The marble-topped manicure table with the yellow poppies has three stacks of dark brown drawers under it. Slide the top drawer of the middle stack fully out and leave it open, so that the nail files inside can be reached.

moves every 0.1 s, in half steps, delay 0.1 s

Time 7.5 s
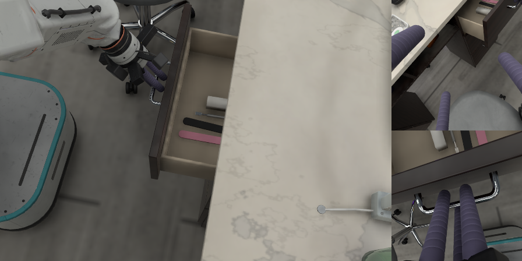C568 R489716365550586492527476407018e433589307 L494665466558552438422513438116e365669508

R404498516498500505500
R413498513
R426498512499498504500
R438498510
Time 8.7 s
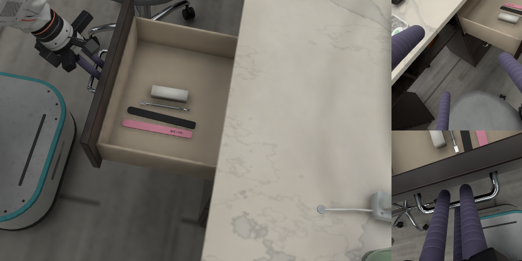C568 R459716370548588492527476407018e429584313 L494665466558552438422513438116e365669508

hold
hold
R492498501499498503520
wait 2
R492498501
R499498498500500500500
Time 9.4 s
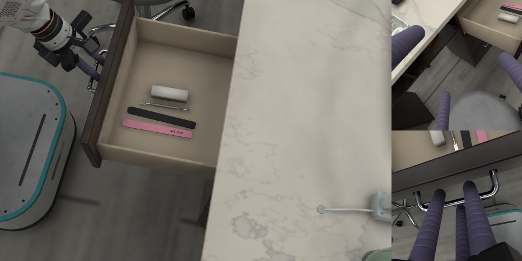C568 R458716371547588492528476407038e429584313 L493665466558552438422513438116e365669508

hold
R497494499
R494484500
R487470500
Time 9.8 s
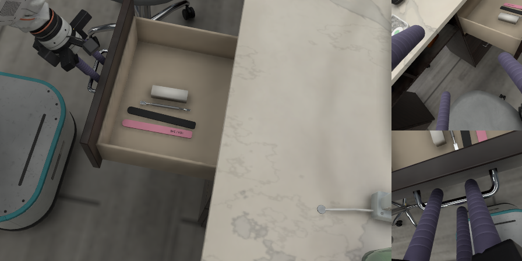C568 R458715371547588492528476407038e429583312 L494665466558552438422513438116e365669508

R479458501
R473448501500500500531
R467438503
R465436504500500500540e467460486
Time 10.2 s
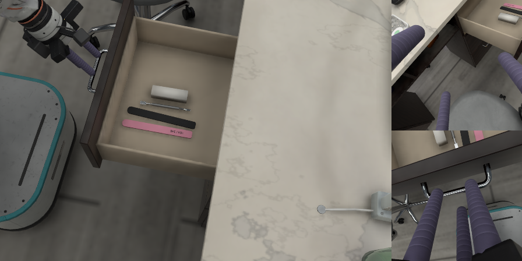C568 R453705371547588492528476407050e424577308 L494665466558552438422513438116e365669508

R466440506500500500540
R472448504500500500536
R479462501
R487476500
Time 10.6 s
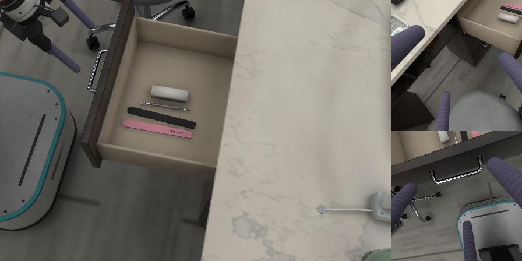C568 R447693373547588492529476407116e418570305 L493665466558552438422513438116e365668508

R494490500
hold
hold
hold
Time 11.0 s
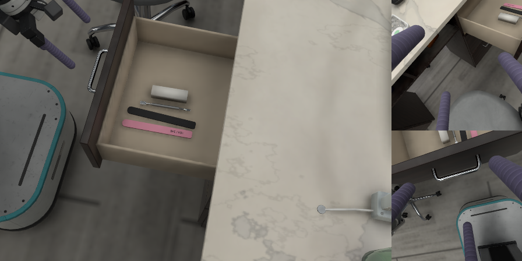C568 R446691373547588492529476407116e417569305 L494665466558552438422513438116e365668508

hold
hold
hold
hold
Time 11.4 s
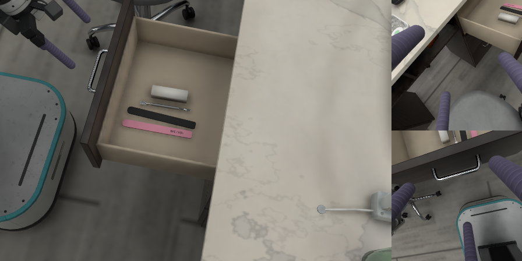C568 R446691373547588492529476407116e417570305 L494665466558552438422513438116e365668508

hold
hold
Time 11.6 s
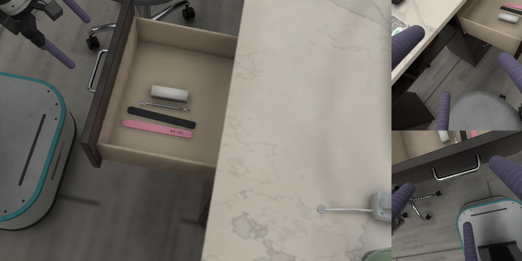C568 R446691373547588492529476407116e417570305 L494665466558552438422513438116e365668508

hold
hold
hold
hold
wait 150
done
